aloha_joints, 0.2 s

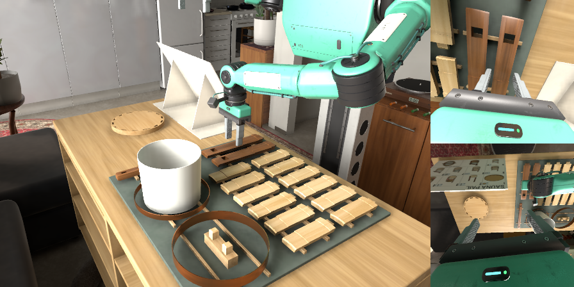R joints 107 50 -81 114 -70 106 -112, 486 -227 436, 0 0 -100, 0 100 0, 110. L joints 71 11 -98 98 -111 81 -98, 465 -62 50, 1 0 -100, -16 -99 0, 50. Torso joints 776. Base. Camera 1166 650 541, -59 -67 -45, -75 66 0
[1.234, 0.186, -1.715, 1.715, -1.945, 1.420, -1.717, 0.45, 1.875, 0.878, -1.409, 1.993, -1.223, 1.844, -1.963, 1.00, 0.776, 0.000, 0.000, 0.000]

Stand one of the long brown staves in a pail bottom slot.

[1.227, 0.186, -1.720, 1.710, -1.951, 1.413, -1.718, 0.45, 1.875, 0.878, -1.409, 1.992, -1.223, 1.844, -1.964, 1.00, 0.776, 0.000, 0.000, 0.000]
